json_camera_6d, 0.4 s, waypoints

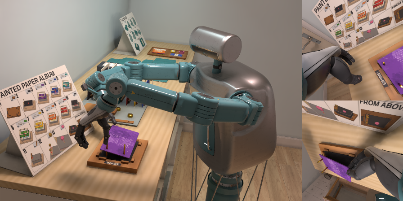R -148 96 1503, 60 42 -68, -21 90 37, 4, tips 15 36 123, 19 54 123, 3 56 125. L -185 139 1271, 12 93 36, 99 -12 -3, 50, tips 15 -14 124, 21 -79 125, 4 -79 125. Base. Camera 717, 9 -93 -35
{"right": {"position": [-0.148, 0.096, 1.503], "rotation": [-0.769, 0.086, -0.633, -0.206, 0.905, 0.373], "gripper": 0.004, "thumb": [0.015, 0.036, 0.123], "index": [0.019, 0.054, 0.123], "middle": [0.003, 0.056, 0.125]}, "left": {"position": [-0.185, 0.139, 1.271], "rotation": [-0.011, -0.357, 0.934, 0.993, -0.115, -0.032], "gripper": 0.050, "thumb": [0.015, -0.014, 0.124], "index": [0.021, -0.079, 0.125], "middle": [0.004, -0.079, 0.125]}, "base": [0.000, 0.000, 0.000]}

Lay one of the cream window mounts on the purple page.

{"right": {"position": [-0.148, 0.091, 1.515], "rotation": [-0.773, 0.084, -0.629, -0.206, 0.904, 0.375], "gripper": 0.004, "thumb": [0.015, 0.036, 0.123], "index": [0.019, 0.054, 0.123], "middle": [0.003, 0.056, 0.125]}, "left": {"position": [-0.186, 0.140, 1.271], "rotation": [-0.020, -0.358, 0.934, 0.992, -0.121, -0.025], "gripper": 0.050, "thumb": [0.015, -0.014, 0.124], "index": [0.021, -0.079, 0.125], "middle": [0.004, -0.079, 0.125]}, "base": [0.000, 0.000, 0.000]}
